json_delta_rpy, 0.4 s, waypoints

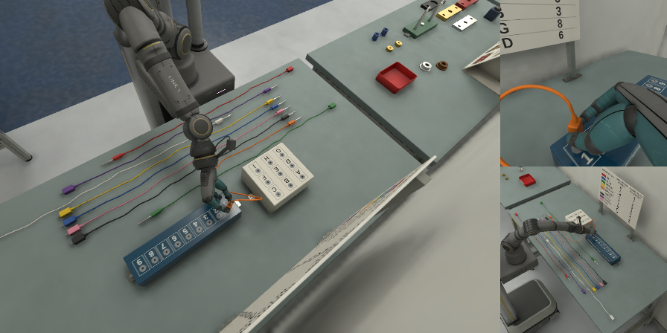R 613 -173 85, 64 32 -70, 45 -89 1, 5, tips 12 27 105, 13 52 106, 5 38 52. Base. Camera 802 -329 747, -33 37 -87, 62 78 10

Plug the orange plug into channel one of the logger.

{"arm": {"position": {"x": -0.3, "y": -0.4, "z": -4.8}, "rotation": {"roll": 0.1, "pitch": 0.0, "yaw": 0.0}, "grip": 0.00, "thumb": {"thumb_x": 1.6, "thumb_y": 11.9, "thumb_z": -3.3}, "index": {"index_x": 1.9, "index_y": -12.1, "index_z": -3.9}, "middle": {"middle_x": 0.0, "middle_y": 0.0, "middle_z": -0.1}}, "base": {"forward": 0.1, "left": -0.1, "turn_left": 0.0}}
